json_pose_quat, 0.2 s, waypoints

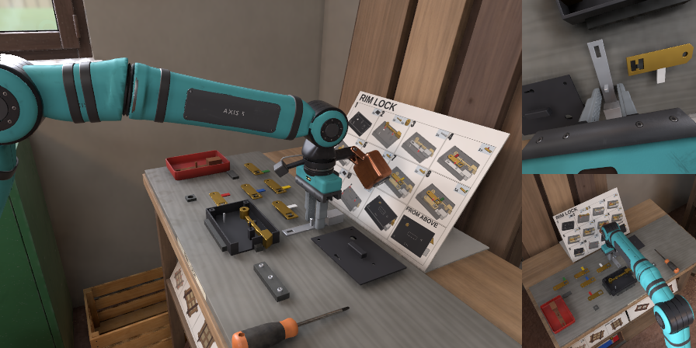R 871 -83 37, 0 0 -100, -4 100 0, 30. Camera 464 -708 478, 37 84 -41, 92 -40 0
{"arm": {"position": [0.871, -0.083, 0.037], "rotation": [0.001, 0.018, -1.000, -0.001], "gripper": 0.030}}

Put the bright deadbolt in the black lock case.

{"arm": {"position": [0.871, -0.083, 0.033], "rotation": [-0.002, 0.012, -1.000, -0.002]}}
